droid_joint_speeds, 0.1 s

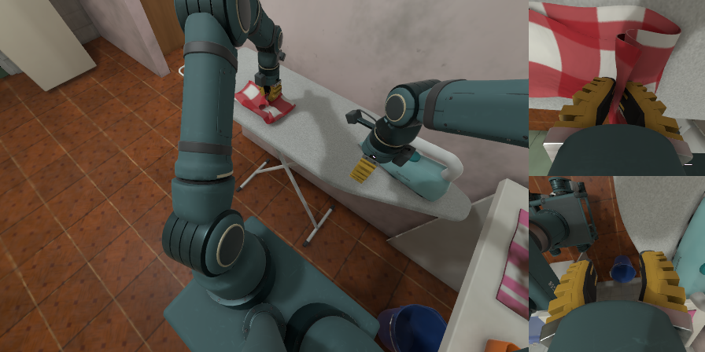R joints -26 30 9 114 -27 52 -36, 431 31 1047, 0 0 -100, 100 0 0, 51. L joints 17 38 -14 83 -9 51 -23, 561 447 948, 0 -5 -100, -1 -100 5, 3. Torso joints 115. Camera 60 42 1494, 37 31 -88, 65 -76 0

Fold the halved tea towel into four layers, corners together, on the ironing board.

[-0.01, 0.01, 0.00, -0.01, 0.00, 0.00, 0.01, 0.43, 0.31, 0.21, 0.01, -0.42, 0.03, 0.08, -0.29, 0.96, 0.000]
